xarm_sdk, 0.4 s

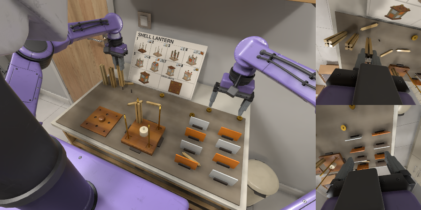R 515 -217 216, 0 0 -100, 0 -100 0, 94. L 633 325 168, 0 0 -100, -1 -100 0, 21. Base. Camera 39 -136 626, 65 26 -71, 40 -92 3
right.set_servo_cartesian([515.0, -216.6, 216.5, 179.9, 0.2, 0.1])
right.set_gripper_position(850)
left.set_servo_cartesian([632.7, 325.2, 168.5, 180.0, -0.1, -0.6])
left.set_gripper_position(191)
base.move(0.0, 0.0, 0.0)

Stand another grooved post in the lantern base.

right.set_servo_cartesian([514.6, -216.9, 216.6, 179.9, 0.2, 0.1])
left.set_servo_cartesian([577.1, 285.3, 227.3, 180.0, 0.0, -0.6])
left.set_gripper_position(0)
base.move(0.1, 0.0, 0.0)
